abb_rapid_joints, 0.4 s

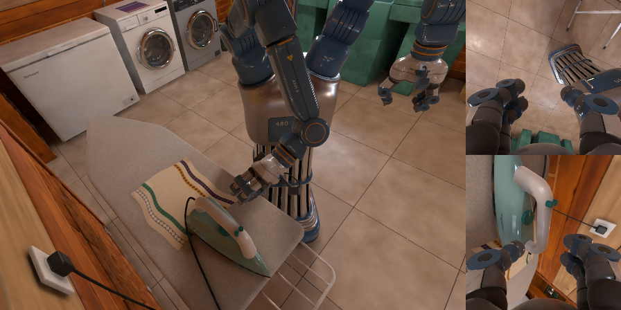R joints -22 57 -10 99 -86 65 131, 557 -186 1061, 39 -73 -56, 46 -38 81, 49, tips 0 -37 116, 15 35 118, -15 35 118. L joints -20 9 -22 120 -21 53 82, 380 230 1179, 0 0 -100, -34 -94 0, 46, tips 0 35 116, 15 -33 117, -15 -33 117. Torso joints 312. Camera 911 -173 1586, -68 -7 -73, 1 100 -10
T_ROB_R: MoveAbsJ [-22.3,56.6,-9.9,99.2,-86.1,65.0,131.5], vmax, fine, tool0;
T_ROB_R: g_MoveTo 49.3;
T_ROB_R: Set_thumb [0.0,-36.5,116.0];
T_ROB_R: Set_index [15.3,35.4,117.7];
T_ROB_R: Set_middle [-15.3,35.4,117.7];
T_ROB_L: MoveAbsJ [-20.4,9.4,-22.1,119.6,-21.2,53.1,81.8], vmax, fine, tool0;
T_ROB_L: g_MoveTo 45.7;
T_ROB_L: Set_thumb [0.0,34.9,116.1];
T_ROB_L: Set_index [15.2,-33.4,117.4];
T_ROB_L: Set_middle [-15.2,-33.4,117.4];
Set_torso [312.1];

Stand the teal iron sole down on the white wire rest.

T_ROB_R: MoveAbsJ [-22.4,59.1,-9.5,95.3,-83.4,66.9,132.8], vmax, fine, tool0;
T_ROB_R: g_MoveTo 49.7;
T_ROB_R: Set_thumb [0.0,-36.8,116.1];
T_ROB_R: Set_index [15.3,35.1,117.8];
T_ROB_R: Set_middle [-15.3,35.1,117.8];
T_ROB_L: MoveAbsJ [-20.4,9.4,-22.1,119.5,-21.2,53.1,81.7], vmax, fine, tool0;
T_ROB_L: g_MoveTo 46.1;
T_ROB_L: Set_thumb [0.0,35.0,116.2];
T_ROB_L: Set_index [15.2,-33.3,117.9];
T_ROB_L: Set_middle [-15.2,-33.3,117.9];
